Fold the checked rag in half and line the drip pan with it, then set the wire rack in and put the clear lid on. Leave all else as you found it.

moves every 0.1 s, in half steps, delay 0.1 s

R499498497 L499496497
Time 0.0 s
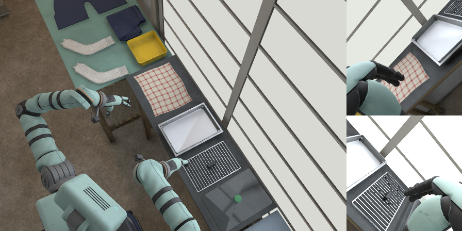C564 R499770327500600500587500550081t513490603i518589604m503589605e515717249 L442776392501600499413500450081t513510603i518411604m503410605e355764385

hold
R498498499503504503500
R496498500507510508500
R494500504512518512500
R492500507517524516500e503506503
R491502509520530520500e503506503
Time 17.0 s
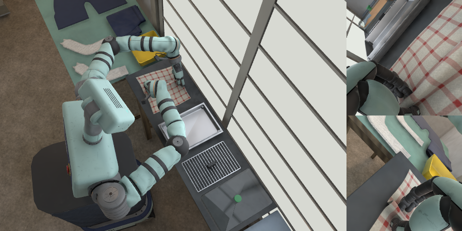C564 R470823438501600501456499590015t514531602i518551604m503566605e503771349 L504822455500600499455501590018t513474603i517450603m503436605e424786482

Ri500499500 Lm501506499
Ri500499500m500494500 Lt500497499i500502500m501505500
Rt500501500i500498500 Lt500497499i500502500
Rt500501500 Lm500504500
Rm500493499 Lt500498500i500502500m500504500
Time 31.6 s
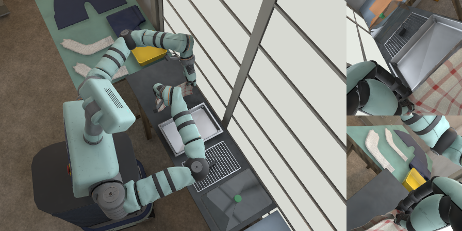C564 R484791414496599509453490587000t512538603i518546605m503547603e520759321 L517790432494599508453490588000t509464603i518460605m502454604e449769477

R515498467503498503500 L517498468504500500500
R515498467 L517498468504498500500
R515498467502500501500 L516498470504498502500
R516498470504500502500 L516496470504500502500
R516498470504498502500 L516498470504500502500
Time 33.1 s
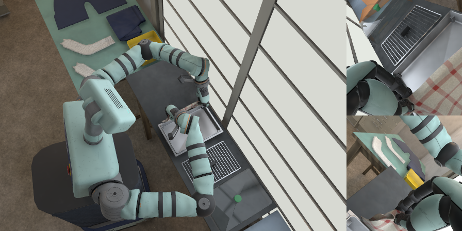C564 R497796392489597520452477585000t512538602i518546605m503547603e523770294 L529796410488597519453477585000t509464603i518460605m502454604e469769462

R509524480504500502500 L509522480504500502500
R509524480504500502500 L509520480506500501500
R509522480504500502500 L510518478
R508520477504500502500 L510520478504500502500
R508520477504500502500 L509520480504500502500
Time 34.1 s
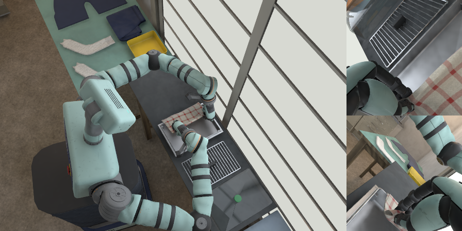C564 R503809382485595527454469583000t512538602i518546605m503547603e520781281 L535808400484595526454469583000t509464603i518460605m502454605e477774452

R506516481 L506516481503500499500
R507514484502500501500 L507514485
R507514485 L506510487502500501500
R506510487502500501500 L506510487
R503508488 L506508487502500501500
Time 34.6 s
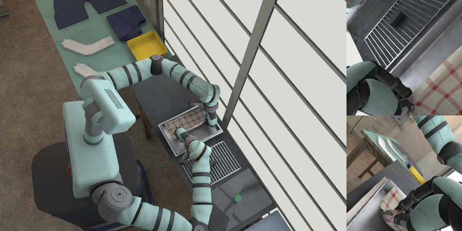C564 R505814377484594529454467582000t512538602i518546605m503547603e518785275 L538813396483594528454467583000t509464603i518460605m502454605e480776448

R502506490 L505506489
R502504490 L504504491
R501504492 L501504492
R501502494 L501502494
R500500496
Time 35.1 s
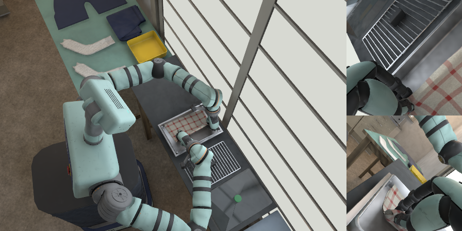C564 R507817374483594530454466582000t512538602i518546605m503547603e516786272 L539816392482594529455466582000t509464603i518460605m502454605e481777444

hold
hold
hold
R499496497 L499496497
R499494493 L500496496
R500494491 L498494495
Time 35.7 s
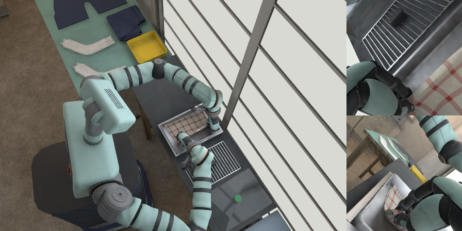C564 R507817373483594529454466582000t512538602i518546605m503547603e516786271 L540816392482594529455466582000t509464603i518460605m502454605e482777443

R500494489 L498494495
R500494489 L499494493
R500496489 L499494493
R500496491 L498494495
R499496493 L497494497
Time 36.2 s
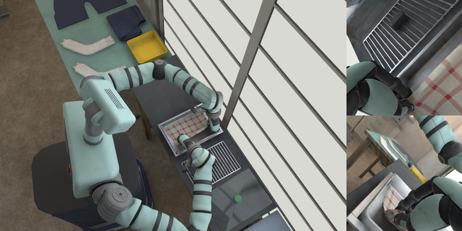C564 R508816370483594530454466582000t512538602i518546605m503547603e515785269 L540815390482594529455466582000t509464603i518460605m502454605e482776442

hold
L498496499
R498498499
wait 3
R497496503 L497496503
hold
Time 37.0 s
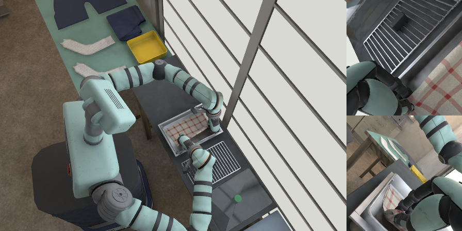C564 R509816370483594529454466582000t512538602i518546605m503547603e515785268 L540815389482594529455466582000t509464603i518460605m502454605e482776442

L497498503
hold
hold
hold
R497494501t504521489i499482491m501496498 L498492499t507477488i497516491m502507496
R496490500t502507496i499493496m501501500 L497488501t505491495i499504497m501500498
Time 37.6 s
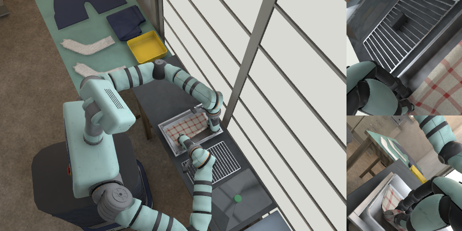C564 R508816370483594529454466582000t512538602i518546605m503547603e515785268 L540815390482594529455466582000t509464603i518460605m502454605e482776442

R496490500t501490501i500505499m501507501 L497490501t504508501i500489501m501492501
R497492501t501484502i501510500m500509502 L497492501t503514502i500484501m500491501
R498492499t502482502i501511500 L498492499t504516502i499484500m500491501
R501492498t501490502i501507501 L498492499t501510501i499491500m500496500
R501492498i500502500m500501500 L499492497t500503500i499497500
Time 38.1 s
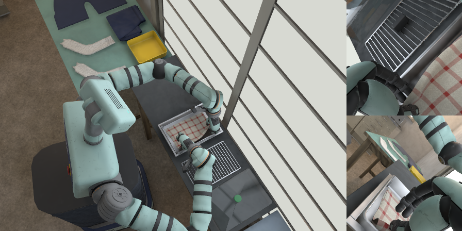C564 R508815370483594529454466582018t512525604i518555605m503556605e515784268 L540813390482594529455466582017t513475604i518446605m503445605e482775442

R501490498 L499490497
R499488497t500501500i500499500 L500490496i500501500
R499488497 L500488496
R500486496 L500486496
R501484494 L501484494
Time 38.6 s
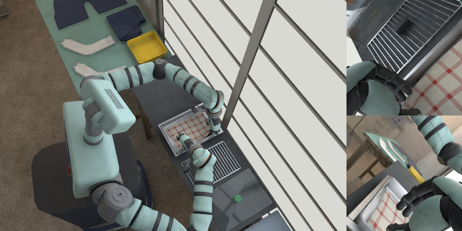C564 R509813369483594530454466582022t513522605i518557605m503557605e515783268 L540812389482594529455466582022t513478604i518443605m503443605e483774441

R501484494 L501484494
R500484496 L500484496
L499488497
hold
R497496501 L497496501
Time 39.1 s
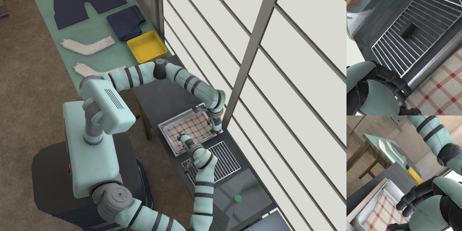C564 R509809368483594529454466582022t513522605i518557605m503557605e515782267 L541808387482594529455466582022t513478604i518443605m503443605e484772440

hold
R498496499t500498500i500502500m500502500 L495494502
R502490496t500492500i500508500m500508500 L490484507498498499500
R504482495496500498500t500491500i500509500m500509500 L487474514497496497500
R505480494495500498500m500507500 L480470520495496496500e487500525
R506480492495500496500 L475470522495494498500e484502530
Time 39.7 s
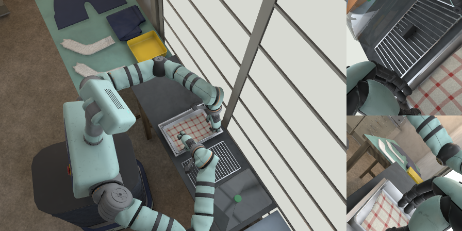C564 R511807367484595528454468583037t513515605i518564605m503564605e516780266 L539805389483595527452468582022t513478604i518444605m503443605e483771443

R509484489495500496500 L472470523495494498500
R510490487495500498500 L471472526494494495500
R515492487493500497500 L466472531494492495500
R518496484493500497500 L457472536493492497500
R523498482492500494500 L450470543491492496500
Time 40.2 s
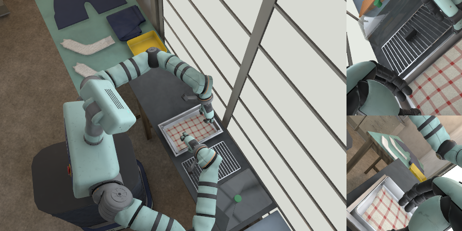C564 R515805363487596523453474584041t513513605i518566605m503566605e516776265 L531798396486597521446475580022t513478604i518444605m503443605e476770454

R528500482492500494500 L445470550490490493500
R531500481491500496500 L440470554490488493500
R534500478489502495500 L436470559490488493500
R538500475490502493500 L432472559490488493500
R538498475490500493500 L430476558490488493500
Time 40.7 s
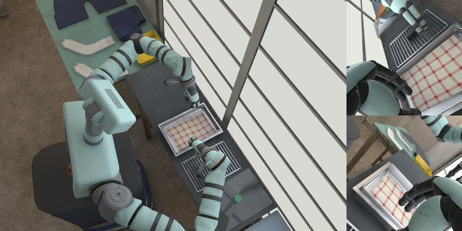C564 R524805357491599515453483586041t513513605i518566605m503566605e516772264 L516790411493599510436487576022t513478604i518444605m503443605e459768471

R536500474490500493500 L433478555489488495500
R535500476490500493500 L437480551491488496500
R534500478491500496500 L442484546492490494500e407486526
R529500480491500496500 L445486543492490494500
R523500482494500495500 L448488538494490495500
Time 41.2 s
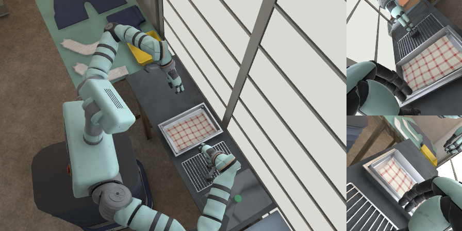C564 R535806350496600505452494587041t513513605i518566605m503566605e516767265 L497785426500600500427500569022t513478604i518444605m503443605e425762484

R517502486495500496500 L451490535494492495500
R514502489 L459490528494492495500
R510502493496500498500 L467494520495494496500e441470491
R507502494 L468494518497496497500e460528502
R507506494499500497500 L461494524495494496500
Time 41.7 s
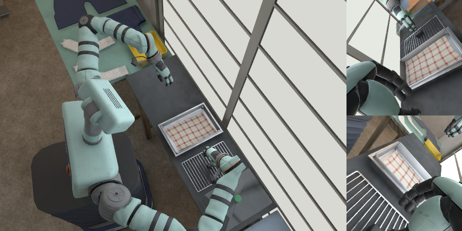C564 R539807347498600502452497588041t513513605i518566605m503566605e516766265 L487784432505600495423507564022t513478604i518444605m503443605e404754484

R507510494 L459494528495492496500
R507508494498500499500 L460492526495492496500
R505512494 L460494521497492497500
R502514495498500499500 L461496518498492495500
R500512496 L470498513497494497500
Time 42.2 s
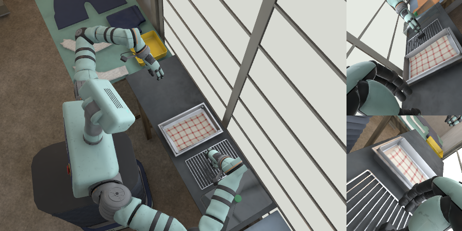C564 R541811346499600501452499588041t513513605i518566605m503566605e517768265 L477783439512599492419514557022t513478604i518444605m503443605e394775483

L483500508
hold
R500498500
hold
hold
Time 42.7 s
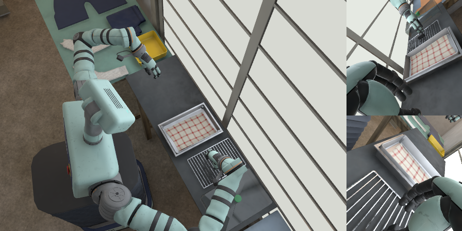C564 R541812346499600500452499587041t513513605i518566605m503566605e517768266 L475783440512599491419515556022t513478604i518444605m503443605e393777483

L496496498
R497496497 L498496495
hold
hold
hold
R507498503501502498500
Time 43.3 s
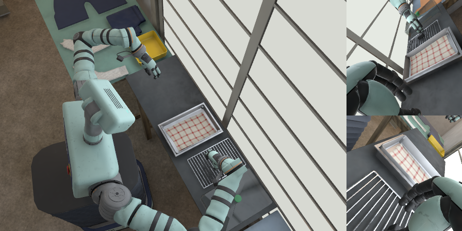C564 R541812346499600500452499588041t513513605i518566605m503566605e517768265 L475783440512599491419515556022t513478604i518444605m503443605e393777483

R514500508
R516502509
R514502508
R512504508
R510506507499500497500
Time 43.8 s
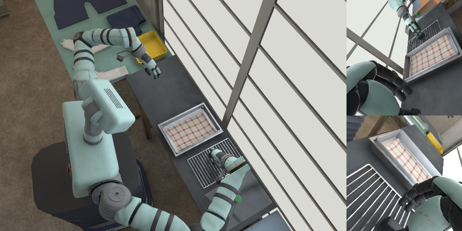C564 R545813348500600501452499588041t513513605i518566605m503566605e518769268 L475783440512599491419515556022t513478604i518444605m503443605e393777483

R509506504
R507508503
R504510500500502500500
R503510499
R503512499
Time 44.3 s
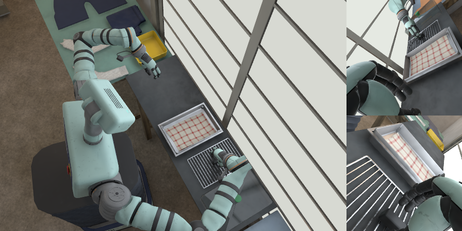C564 R548816349500600500453500588041t513513605i518566605m503566605e519770271 L475783440512599491419515556022t513478604i518444605m503443605e393777483

R502514501
R502514501
R500514500
R496508498
R497500497
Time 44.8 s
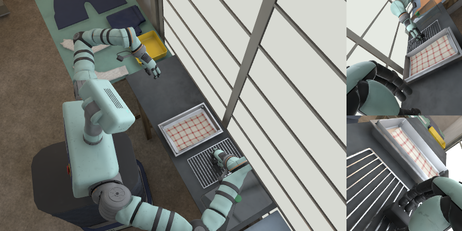C564 R548821350500600500453500588041t513513605i518566605m503566605e519773272 L475783440512599491419515556022t513478604i518444605m503443605e393777483

hold
hold
R498498499t500504500i500497500m500497500
Rt500507500i500495500m500495500
Ri500495500m500495500
Rt500506500i500495500m500495500
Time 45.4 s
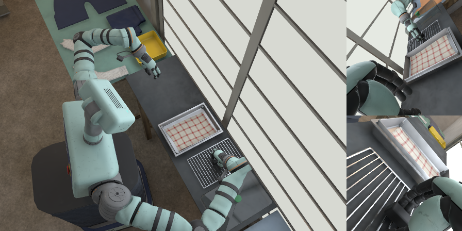C564 R548821350501600500453500588035t513516605i518563605m503564605e519773272 L475783440512599491419515556022t513478604i518444605m503443605e393777483

Rt500505500i500495500m500495500
Rt500505500i500495500m500495500
Rt500505500i500495500m500495500
Rt500505500i500495500m500495500
Rt500506500i500495500m500495500
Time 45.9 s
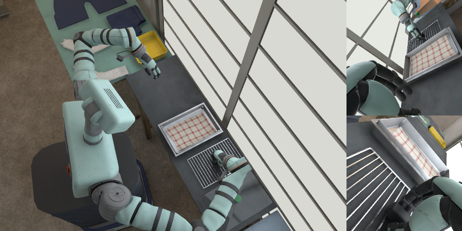C564 R548821350501600500453500588019t513524605i518556605m503556605e519773272 L475783440512599491419515556022t513478604i518444605m503443605e393777483

Rt500506500i500495500m500495500
Rt500506500i499500500m500494500
Rt500507498i499496499m500497499
Rt501518492i499488495m500494496
Rt503528486i499481492m501490495
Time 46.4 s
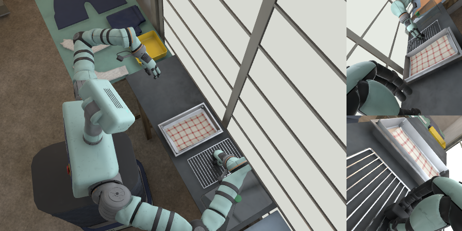C564 R548821350501600500453500588010t513529605i517552606m503552606e519773272 L475783440512599491419515556022t513478604i518444605m503443605e393777483

Rt504530484i499480491m501489494
hold
Rm500489495
Ri493483492
Ri492485493
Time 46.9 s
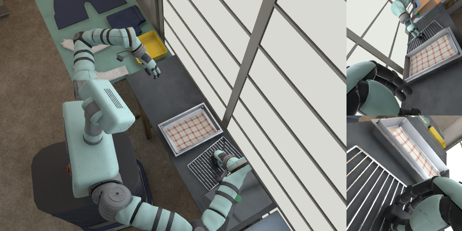C564 R548821350501600500453500588008t512529605i525547604m504552605e519773272 L475783440512599491419515556022t513478604i518444605m503443605e393777483

hold
Rt507530484
hold
R498492499
R498490499t508530485i496483492m500487494
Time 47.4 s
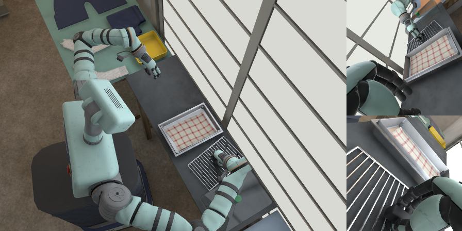C564 R548821350500600500453500588008t511530604i521549605m504552605e519773272 L475783440512599491419515556022t513478604i518444605m503443605e393777483

R499488497
R499486497
R497484497t507531484i491483491
R496482498
R497480501
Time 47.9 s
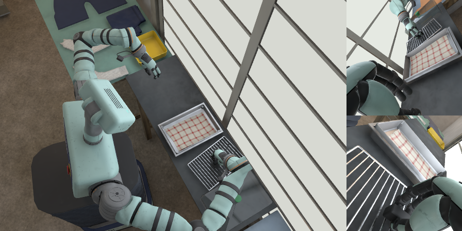C564 R548818350501600500453500588008t512529604i523548605m503552605e519772272 L475783440512599491419515556022t513478604i518444605m503443605e393777483

R497478501
R496476500t508531484m501489495
R496476500
R496474500
R496472500
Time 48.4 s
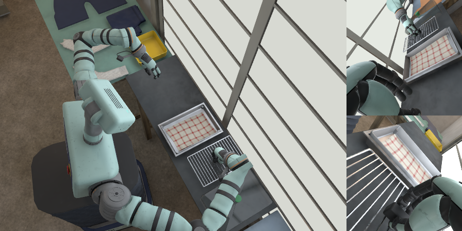C564 R548813350501600500453500588008t515529605i521550605m503550605e519769272 L475783440512599491419515556022t513478604i518444605m503443605e393777483

R494470499
R494470499
R496480500
hold
hold
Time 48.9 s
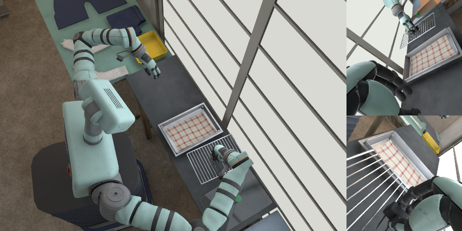C564 R547807351501600500453500588008t516529605i521550605m503549605e519766272 L475783440512599491419515556022t513478604i518444605m503443605e393777483

hold
R494496504t504532484i496479490m501491496
R491494509
R489494510
R488496512t503531484i500480491m501493496
R486498516
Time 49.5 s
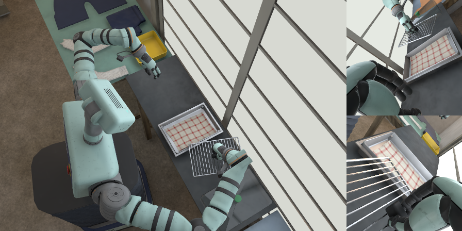C564 R546807353501600500453500588006t517530605i515551605m503547604e520766273 L475783440512599491419515556022t513478604i518444605m503443605e393777483

R485496519t499530484i499478490m501495497
R480496524500498500500i494477488m501492496
R476496529
R474496532500498500500i496478489
R474498534t503529485i499479491
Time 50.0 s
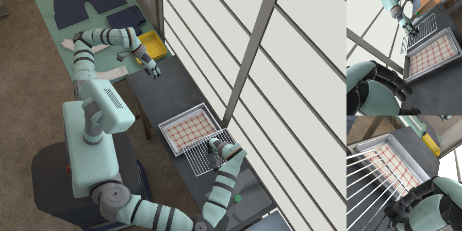C564 R541807360500600500452500588008t515530604i517551605m504550605e521767278 L475783440512599491419515556022t513478604i518444605m503443605e393777483

R471498535500498500500
R468496536501498503500
R468496536501498503500
R470498537500498500500
R469498539500496500500
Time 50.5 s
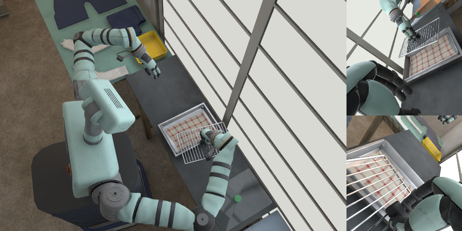C564 R534807370499600499451500587007t516531604i515552606m504549604e522768283 L475783440512599491419515556022t513478604i518444605m503443605e393777483

R470496537t501529485i501479491m500493497
R472496533500498500500
R474496532t500529485i499478490
R476496529500498500500i495478489m501489495
R479498523
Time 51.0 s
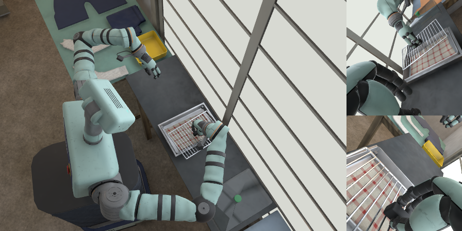C564 R526807380499600499448501586008t513531604i522550606m503552606e523768292 L475783440512599491419515556022t513478604i518444605m503443605e393777483

R483498519502498501500
R486498516t505529485i499480490
R488498512
R490498508500500500500
R492500507i502480491m500490495
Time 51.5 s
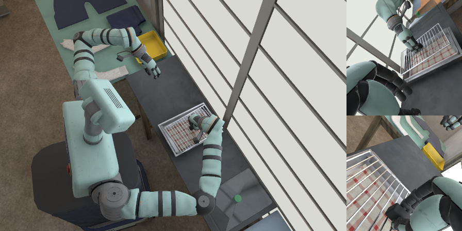C564 R522807386499600499447500585008t512531604i515551605m504551605e524769297 L475783440512599491419515556022t513478604i518444605m503443605e393777483

R492502507500498500500
R491504505
R492504503
R495504502i498479490
R497504501
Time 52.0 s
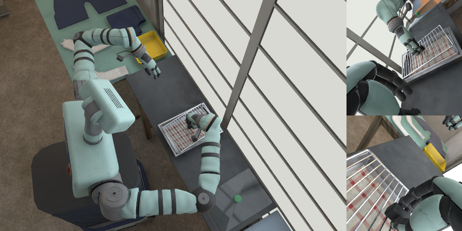C564 R520809388499600498447501585008t512531604i519551605m505552605e523769300 L475783440512599491419515556022t513478604i518444605m503443605e393777483

hold
R496498498t505529485i501480491
hold
hold
hold
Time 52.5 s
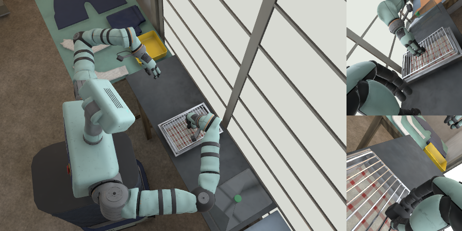C564 R520810389499600499447500585008t512531604i518551605m505551605e523770300 L475783440512599491419515556022t513478604i518444605m503443605e393777483

R500498496501502503500
R498500495503502503500t505529485i498479490
R497500497504502502500
R497500497504502502500
R498502495
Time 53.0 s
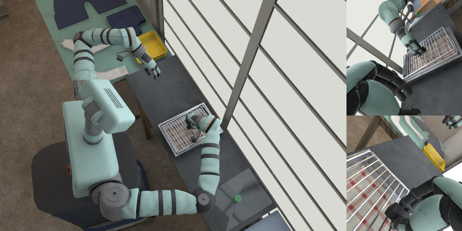C564 R520811389497600500448498585008t512531604i518551605m505552605e523771299 L475783440512599491419515556022t513478604i518444605m503443605e393777483

R498500495502502501500
R497498497502502501500
hold
hold
R499498497502502501500
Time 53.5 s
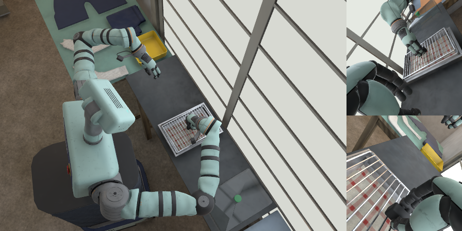C564 R519812388496600502449496586008t512531604i517551605m505551605e523773298 L475783440512599491419515556022t513478604i518444605m503443605e393777483

R496498498
R496498498500502500500
R496498498500504500500
Rt506529485
R497496497
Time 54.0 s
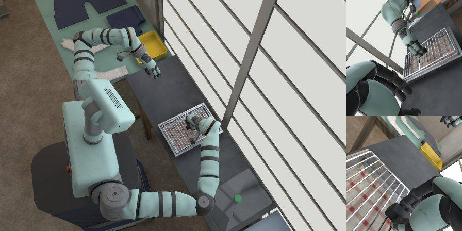C564 R519812388495600502451496587008t512531604i517551605m505551605e523773297 L475783440512599491419515556022t513478604i518444605m503443605e393777483

hold
hold
hold
R498498499503500499500
R500500500503498497500
hold
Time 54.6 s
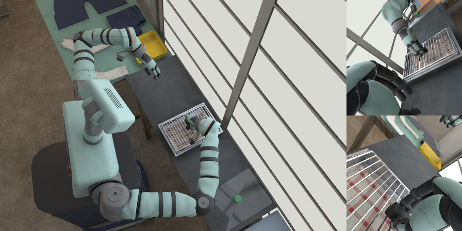C564 R519812389496600504451495587008t513531604i517551605m505551605e523774297 L475783440512599491419515556022t513478604i518444605m503443605e393777483

R499500497
R499502497
R499502497
R499502497
R497504497
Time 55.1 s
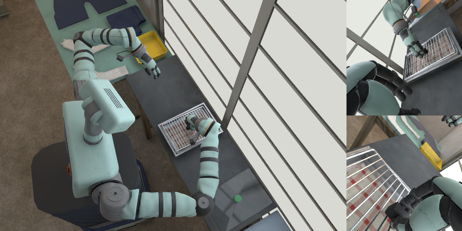C564 R519814388496600504450495587008t513531604i517551605m505551605e523774297 L475783440512599491419515556022t513478604i518444605m503443605e393777483

R497504497
R499496497
hold
hold
hold
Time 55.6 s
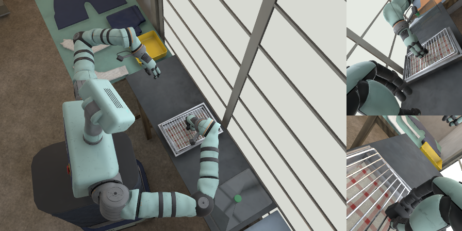C564 R519814388496600504450495587008t513531604i517551605m505551605e523774297 L475783440512599491419515556022t513478604i518444605m503443605e393777483

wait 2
R498496499
hold
R498496499500498500500
R499496497500496500500
R499496497501496498500
hold
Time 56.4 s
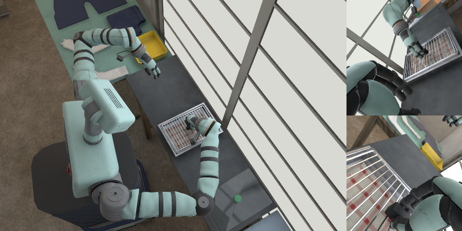C564 R519814389496600503449495586008t513531604i517551605m505551605e523774297 L475783440512599491419515556022t513478604i518444605m503443605e393777483

R499498497502500496500
R499500497
R497502497502500496500
hold
hold
